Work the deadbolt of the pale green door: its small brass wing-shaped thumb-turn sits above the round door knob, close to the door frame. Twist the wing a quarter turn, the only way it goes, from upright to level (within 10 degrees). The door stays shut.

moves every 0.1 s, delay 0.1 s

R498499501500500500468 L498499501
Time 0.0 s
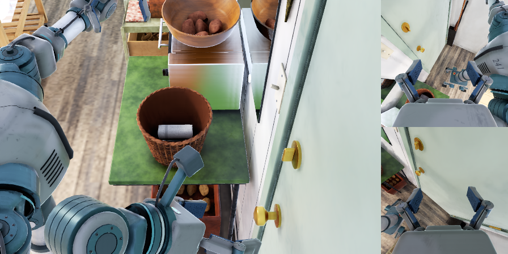C547 R513624317571561535562469428096e457647244 L465614428534559427409499458096e431646512

R499503508501502501500
R501509519503504503500
R506516531504507504500
R509522541504510504500 L500499501
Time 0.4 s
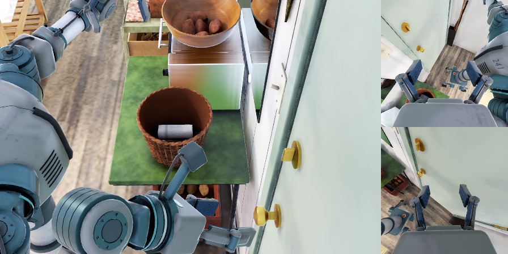C547 R515629324571562533559474423064e467649249 L464614428534559427409499458096e431646512

R511524545504512503500e545502534
R512523546504514501500e540496534
R513522545504515498500e536492535
R513523544504515495500e532489536
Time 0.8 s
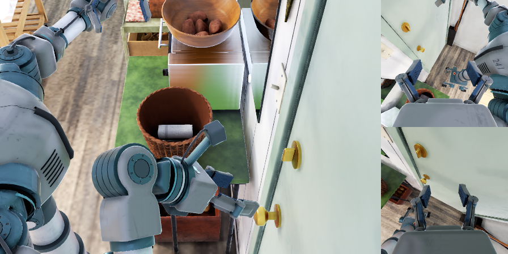C547 R521640344576562522542480411064e486648265 L465614428534559427409499458096e431646512

R513524543505514493500e527487536 Le499501501
R513524543505513491500e525485537
R512526541505513489500e524486541
R511527539506512487500e522489544
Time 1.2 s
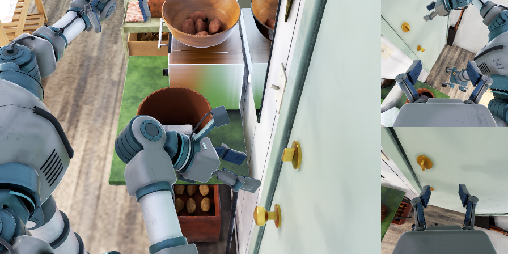C547 R527651363586550509520483403064e497642283 L465615429534559427409499458096e431646512

R510526536507509485500e518492541
R510525531506507484500e514494541
R511522525506505484500e510493537
R512519520506503483500e507489533
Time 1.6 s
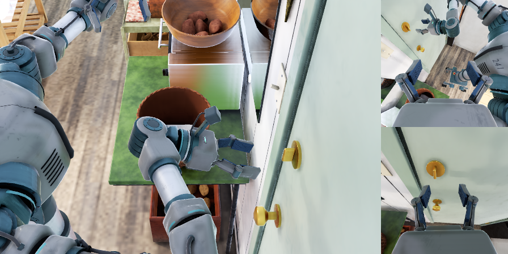C547 R532663378596527502505491401064e504638302 L464614429534559427409499458096e431646512

R514514514505502484500e502474534
R518509509504501485500e497459535
R521503504504500488500e493459531
R523499501503500492500e492468524
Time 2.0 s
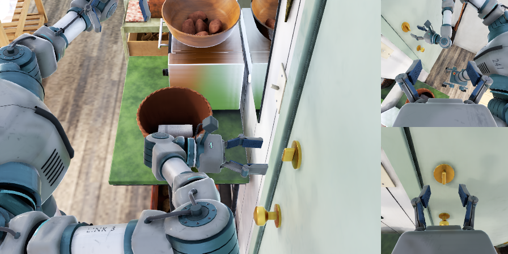C547 R540667384600504502502497400064e503623317 L464614429534559427409499458096e431646512

R523498498501500495500e494481514
R521498497e497491504
R516498497e499497500
R510499497e500499499
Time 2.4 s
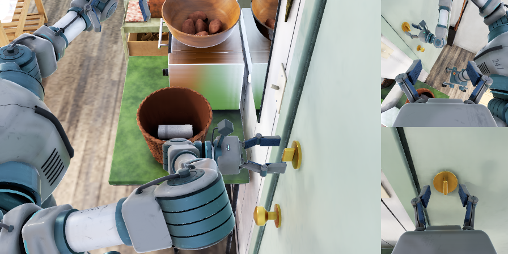C547 R549667384600499502502498400064e501617320 L465614429534559427409499458096e431646512

R505499498
hold
hold
hold
hold
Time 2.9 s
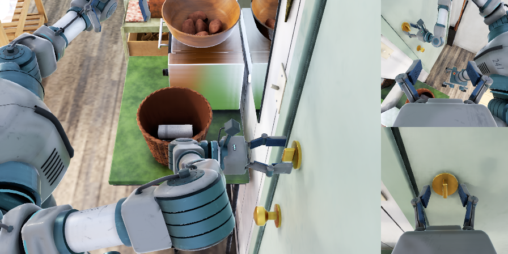C547 R550667384600500502502498400064e501617320 L464614429534559427409499458096e431646512

hold
R499498497
R498497497
hold
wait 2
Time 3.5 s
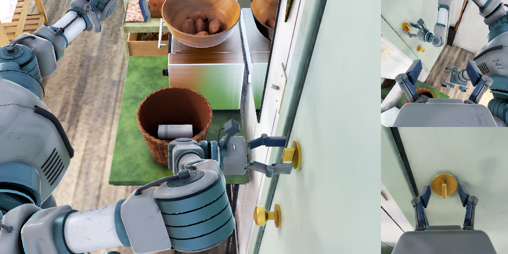C547 R550667383600500502502498400064e501617319 L464614429534559427409499458096e431646512

R502500499500500500460
R504501499499500500460
R502500499497500500460
R499499499495500500460
R498498498489500500467
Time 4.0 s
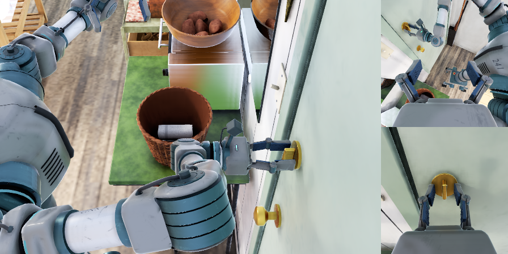C547 R551667384600500502502494400023e501617320 L465614429534559427409499458096e431646512

R499498498481500500500e495488512
R499498499470500500500
R499498499459500500500e488478524
R498499499452500500500
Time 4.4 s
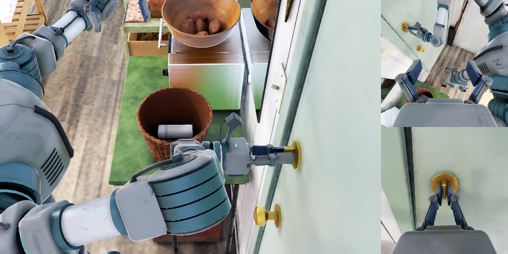C547 R551667384600500502502459409010e497609327 L464614429534559427409499458096e431646512

R498499500448500500500e481475534
R498499500448500500500e484481529
R498499500451500500500e493493514
R499499500460500500500e499500504
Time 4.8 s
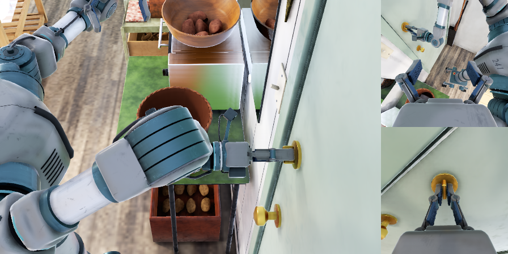C547 R551667383600500502500407464010e491601337 L464614429534559427409499458096e431646512

R499499500470500500500e500501503
R499499500483500500500
hold
hold
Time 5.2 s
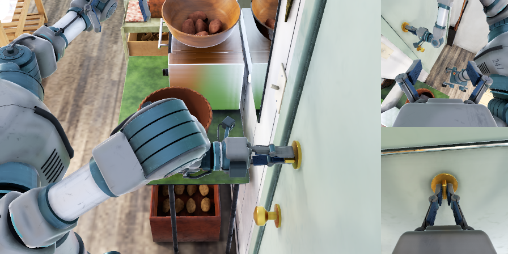C547 R552667383600500502500400501010e490601338 L464614429534559427409499458096e431646512

R498499500500500500540
R497499500500500500540
R496499499501500500540
R495498498501500500540
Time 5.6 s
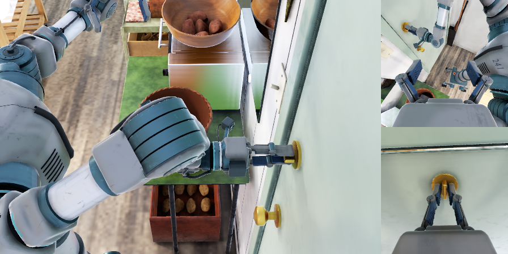C547 R551668384600500502500400501033e490601338 L465614429534559427409499458096e431646512

R489498498500500500540
R481499498500500500534
R472499498
R467498499
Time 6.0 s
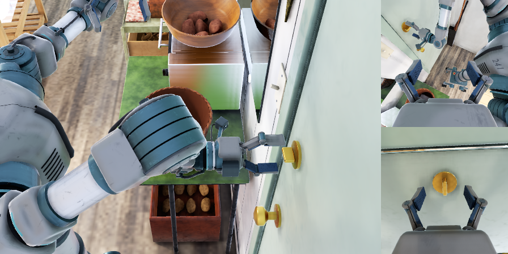C547 R545668383600500502500400501096e489600339 L465614429534559427409499458096e431646512

R466498499
R469499499
R476499498
R484499498
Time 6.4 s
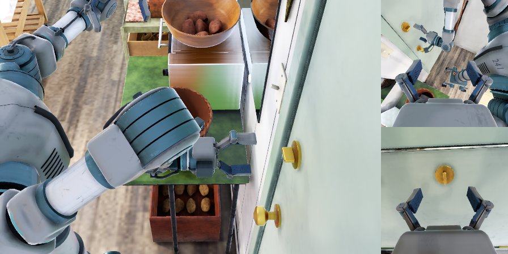C547 R531667383600500502500400501096e488599341 L464614429534559427409499458096e431646512

R492499498
hold
R499499499
hold
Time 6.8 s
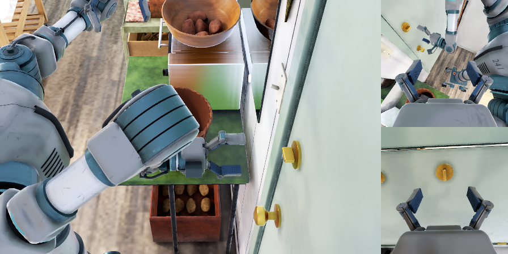C547 R528667383600500502500400501096e488599342 L464614429534559427409499458096e431646512

hold
hold
hold
hold
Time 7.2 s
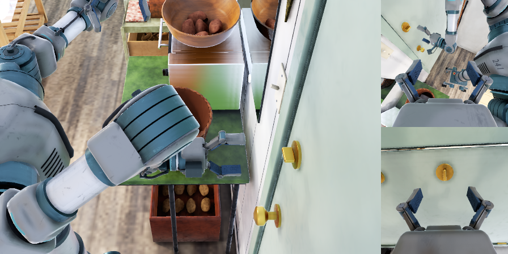C547 R528667383600500502500400501096e488599342 L464614429534559427409499458096e431646512

hold
hold
hold
hold
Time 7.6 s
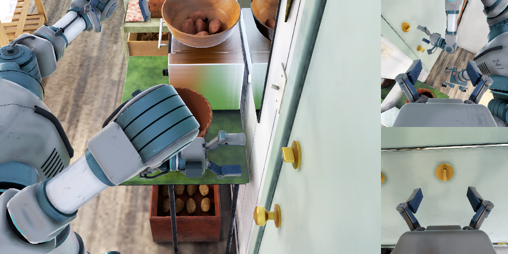C547 R528667383600500502500400501096e488599342 L464614429534559427409499458096e431646512

done
